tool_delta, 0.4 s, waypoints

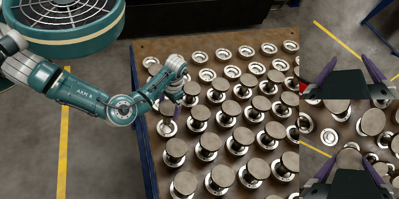R 89 757 513, 0 100 -1, 56 0 -83, 76. L -453 788 994, 0 100 0, 81 0 -58, 80. Camera 895, 2 80 59, 100 -3 0

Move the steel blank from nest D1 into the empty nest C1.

R535427494500500500487 L501501500500500500500
